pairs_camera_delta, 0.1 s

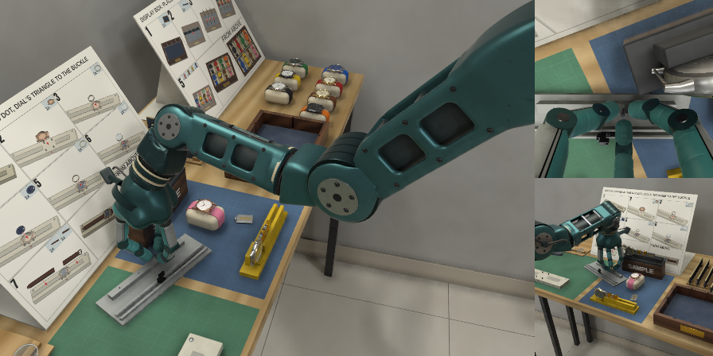R -190 124 853, 0 78 62, 93 -23 29, 12, tips 0 -15 152, 12 7 153, -12 7 153. Base. Camera 665, 0 -78 -63

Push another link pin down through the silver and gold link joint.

position x=+0 y=+3 z=+3 rotation rx=+0.0 ry=-0.1 rz=+0.1 grip=+1 thumb thumb_x=+0 thumb_y=+0 thumb_z=+0 index index_x=+0 index_y=+0 index_z=+0 middle middle_x=+0 middle_y=+0 middle_z=+0
